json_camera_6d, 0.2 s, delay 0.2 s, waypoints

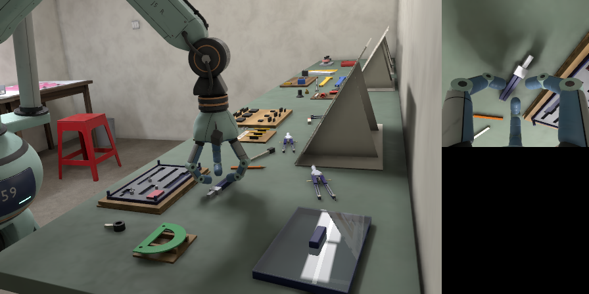R -3 69 823, 7 96 28, -89 -7 46, 36, tips 0 -26 132, 23 13 133, -23 13 132. Base. Camera 316, -7 -96 -28
{"arm": {"position": [-0.003, 0.069, 0.823], "rotation": [-0.457, 0.280, -0.844, -0.887, -0.070, 0.457], "gripper": 0.036, "thumb": [0.000, -0.026, 0.132], "index": [0.023, 0.013, 0.133], "middle": [-0.023, 0.013, 0.132]}, "base": [0.000, 0.000, 0.000]}

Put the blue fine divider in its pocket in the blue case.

{"arm": {"position": [-0.003, 0.086, 0.828], "rotation": [-0.458, 0.280, -0.844, -0.886, -0.068, 0.458], "gripper": 0.036, "thumb": [0.000, -0.026, 0.132], "index": [0.023, 0.013, 0.132], "middle": [-0.023, 0.013, 0.132]}, "base": [0.000, 0.000, 0.000]}
